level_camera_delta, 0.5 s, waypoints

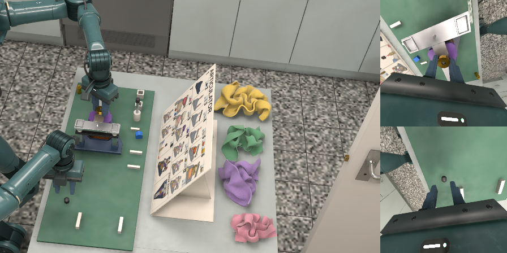R -220 1469 1022, 0 100 0, 100 0 -5, 32. L -143 1409 1293, 1 100 -1, -81 1 59, 27. Base. Camera 1543, 8 75 66, 99 -10 0

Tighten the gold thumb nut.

R501501500500500500500 L500510501501505500473 B500500500
